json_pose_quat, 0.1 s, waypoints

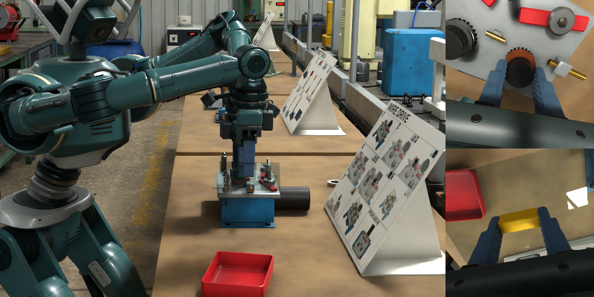R 558 -187 179, 0 0 -100, -36 93 0, 43. L 454 13 113, 0 0 -100, 62 -79 0, 31. Base. Camera 1095 -1500 554, -40 89 -23, 91 41 1
{"right": {"position": [0.558, -0.187, 0.179], "rotation": [0.001, 0.181, -0.984, 0.000], "gripper": 0.043}, "left": {"position": [0.454, 0.013, 0.113], "rotation": [0.001, -0.945, -0.326, 0.000], "gripper": 0.031}, "base": [0.000, 0.000, 0.000]}

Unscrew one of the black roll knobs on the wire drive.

{"right": {"position": [0.558, -0.187, 0.181], "gripper": 0.033}, "left": {"position": [0.454, 0.013, 0.112], "rotation": [0.001, -0.767, -0.641, 0.000], "gripper": 0.000}, "base": [0.000, 0.000, -0.001]}
